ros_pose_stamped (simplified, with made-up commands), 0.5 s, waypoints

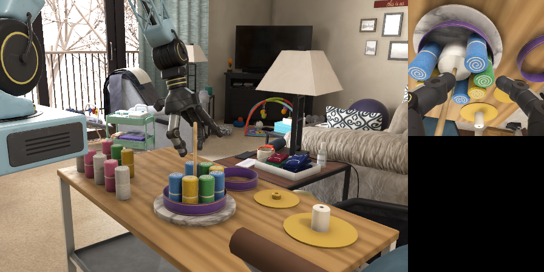R 590 -18 170, 2 -27 -96, 100 9 0, 57, tips 0 -41 176, 30 125 157, 0 39 178, -30 122 159. Camera -226 -736 473, 75 61 -24, 64 -77 1
pose: {position: {x: 0.5897, y: -0.0182, z: 0.1702}, orientation: {x: 0.669, y: 0.730, z: -0.093, w: 0.103}}
gripper: {position: 0.0574}
thumb: {thumb_x: 0.0000, thumb_y: -0.0414, thumb_z: 0.1757}
index: {index_x: 0.0303, index_y: 0.1245, index_z: 0.1568}
middle: {middle_x: 0.0000, middle_y: 0.0393, middle_z: 0.1779}
ring: {ring_x: -0.0303, ring_y: 0.1223, ring_z: 0.1592}

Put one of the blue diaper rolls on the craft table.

pose: {position: {x: 0.5898, y: -0.0184, z: 0.1665}, orientation: {x: 0.669, y: 0.730, z: -0.093, w: 0.104}}
gripper: {position: 0.0576}
thumb: {thumb_x: 0.0000, thumb_y: -0.0418, thumb_z: 0.1757}
index: {index_x: 0.0303, index_y: 0.1239, index_z: 0.1575}
middle: {middle_x: 0.0000, middle_y: 0.0390, middle_z: 0.1779}
ring: {ring_x: -0.0303, ring_y: 0.1253, ring_z: 0.1563}
